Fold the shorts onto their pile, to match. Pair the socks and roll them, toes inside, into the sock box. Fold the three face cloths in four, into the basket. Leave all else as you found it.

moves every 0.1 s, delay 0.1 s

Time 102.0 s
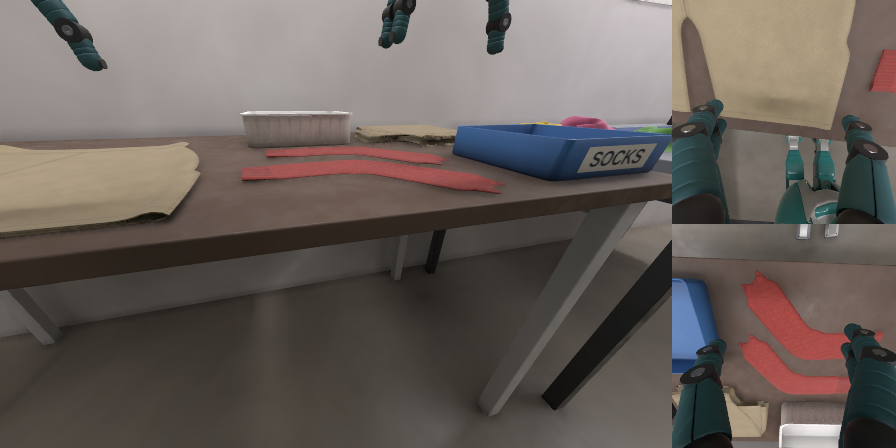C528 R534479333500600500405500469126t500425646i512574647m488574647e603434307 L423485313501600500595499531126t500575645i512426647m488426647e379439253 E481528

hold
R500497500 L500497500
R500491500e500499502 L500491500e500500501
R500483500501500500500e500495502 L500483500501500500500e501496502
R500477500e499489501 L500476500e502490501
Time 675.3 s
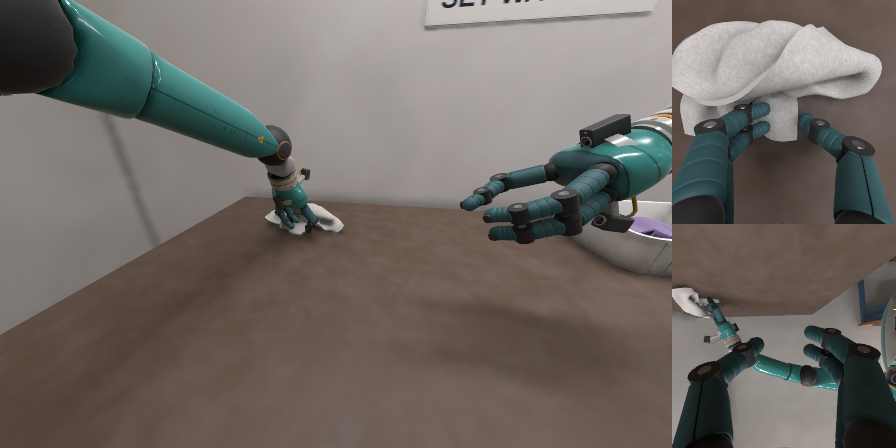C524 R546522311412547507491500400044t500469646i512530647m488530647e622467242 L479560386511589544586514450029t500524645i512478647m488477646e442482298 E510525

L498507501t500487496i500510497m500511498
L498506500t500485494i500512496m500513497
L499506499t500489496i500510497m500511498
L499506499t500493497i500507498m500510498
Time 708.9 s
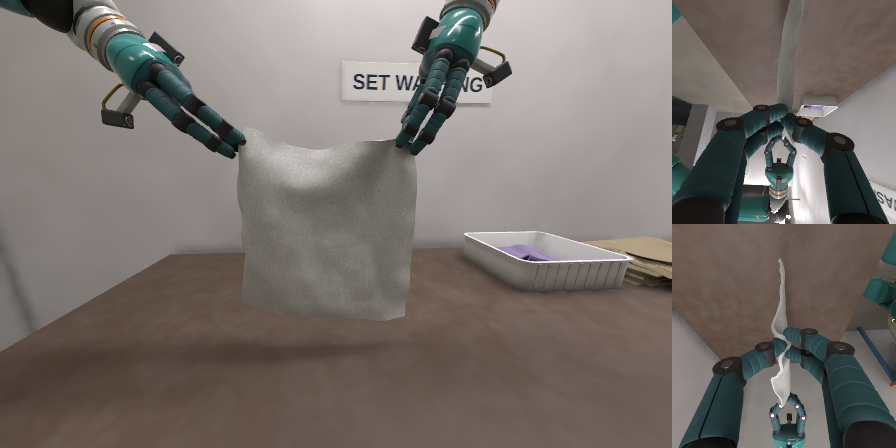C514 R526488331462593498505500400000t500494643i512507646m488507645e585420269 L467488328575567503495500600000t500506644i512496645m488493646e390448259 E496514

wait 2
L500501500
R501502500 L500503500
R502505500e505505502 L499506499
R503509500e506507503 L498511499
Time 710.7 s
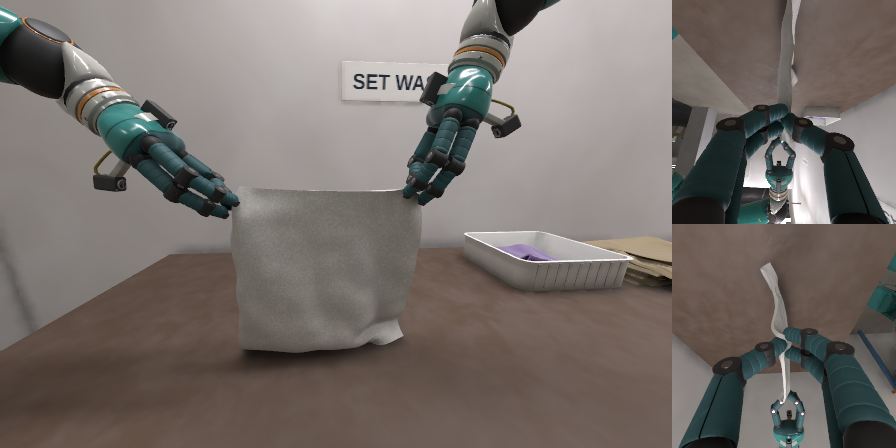C514 R529506325462593498505500400000t500494643i512507646m488507645e593425269 L465509321574567504495500600000t500506644i512496645m488493646e384455256 E496514

R501514485e511505497 L501513484
R501514484e511505497 L501514484
R501515484e508503497 L501515484
R501516483 L501516483
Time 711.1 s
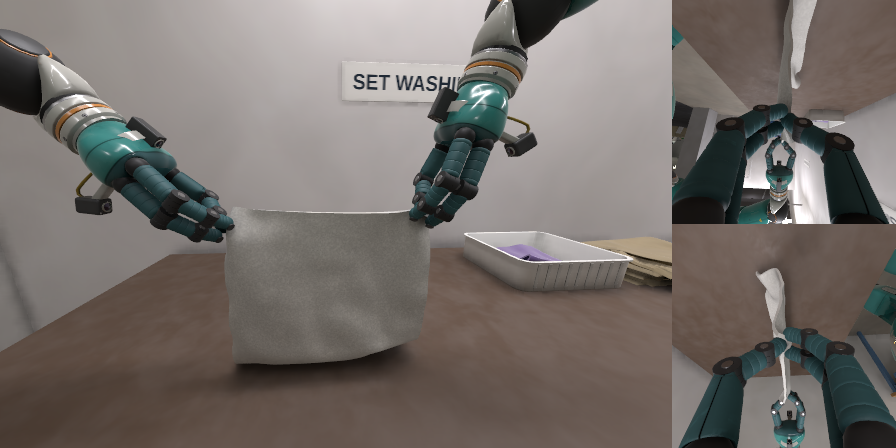C514 R529512318463593498505500400000t500494643i512507646m488507645e596427268 L465515315574567504495500600000t500506644i512496645m488493646e381457252 E496514

R501515482 L501516482
R501516481 L500517481
R501515482e508506499 L501515482
R501515483e509507499 L501515482
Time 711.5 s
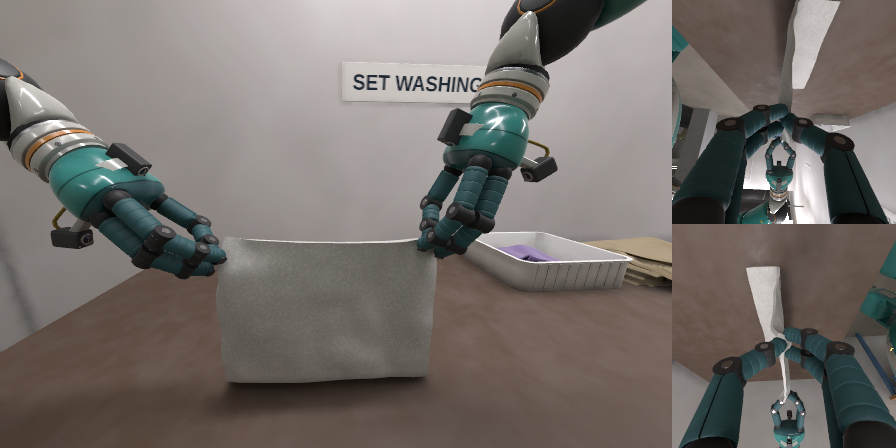C513 R529519310463593498505500400000t500494643i512507646m488507645e599428267 L466522307574567504495500600000t500506644i512496645m488493646e378458249 E496514

R502515483 L501514483
R501513483e506503498 L501513483
R501513483e507506499 L501514483
R501514482e506506500 L501514483
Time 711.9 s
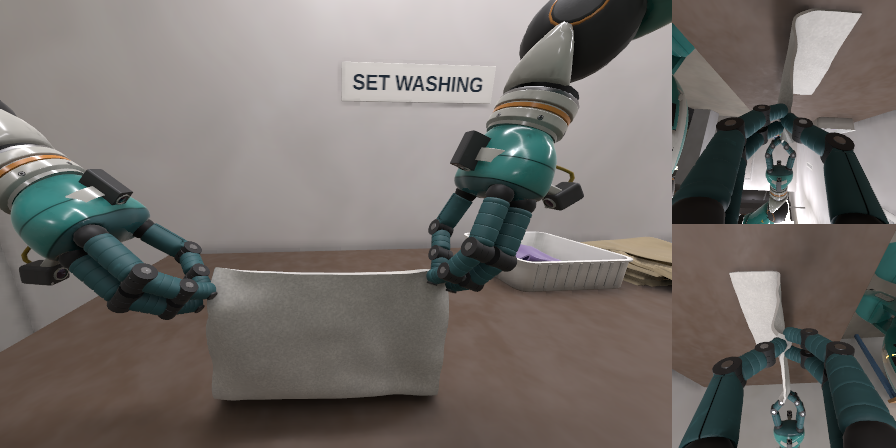C513 R530526303463593498505500400000t500494643i512507646m488507645e602430267 L466529300574567504495500600000t500506644i512496645m488493646e376460247 E496514

R501514482e505505500 L501513482
R501514482e506507500 L501514481
R501511484e508508499 L501512483
R501511485e507508500 L501511485
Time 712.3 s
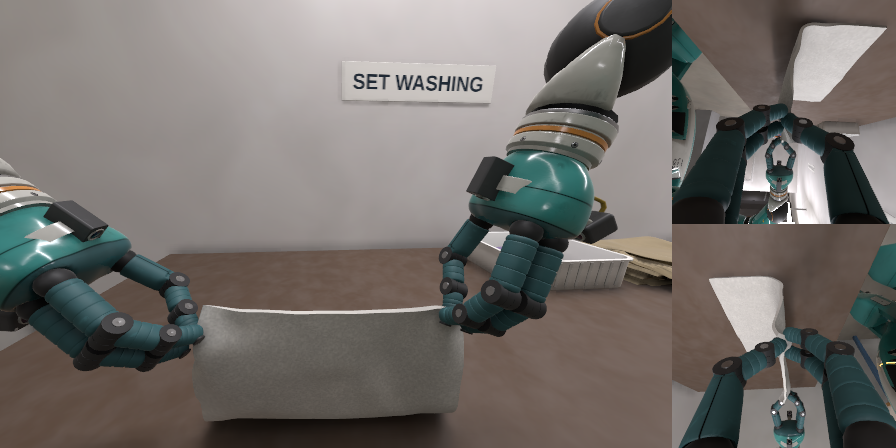C514 R530531295463593498505500400000t500494643i512507646m488507645e605433266 L467534292574567504495500600000t500506644i512496645m488493646e374461244 E496514

R501511487e504506501 L500511487
R500506491e503504500 L500506491
R500503494e502504500 L500503494
hold
